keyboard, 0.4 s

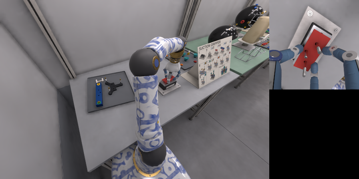R 252 469 542, 9 100 4, 51 -1 -86, 44, tips 0 -35 147, 24 15 145, -24 14 145. Base. Head -30 47. Camera 554, 0 73 68, 100 0 0

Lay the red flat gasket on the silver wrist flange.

> f3 x15 thumb 0 -2 1 index 0 1 0 middle -1 1 0
